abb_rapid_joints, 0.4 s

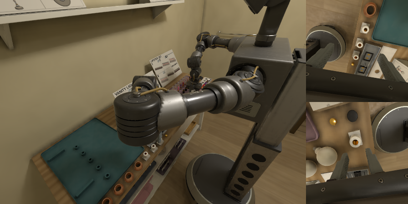R joints 91 27 -119 126 -66 -15 98, 388 -196 68, 1 0 -100, -100 4 -1, 39. L joints 114 66 -120 131 -78 2 -119, 373 410 182, 0 0 -100, 100 -3 0, 100. Torso joints 772. Base. Camera 65 755 722, 50 -63 -59, -81 -58 -7
T_ROB_R: MoveAbsJ [91.5,26.6,-118.8,125.6,-65.7,-15.3,97.9], vmax, fine, tool0;
T_ROB_R: g_MoveTo 39.0;
T_ROB_L: MoveAbsJ [114.3,66.1,-120.4,131.3,-77.7,1.9,-119.1], vmax, fine, tool0;
T_ROB_L: g_MoveTo 99.5;
Set_torso [772.1];
Set_base [0.0,0.0,0.0];

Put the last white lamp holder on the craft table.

T_ROB_R: MoveAbsJ [90.6,16.1,-116.1,119.0,-66.6,-11.8,103.6], vmax, fine, tool0;
T_ROB_L: MoveAbsJ [113.0,66.1,-120.8,131.0,-76.9,0.7,-119.4], vmax, fine, tool0;
Set_torso [780.0];
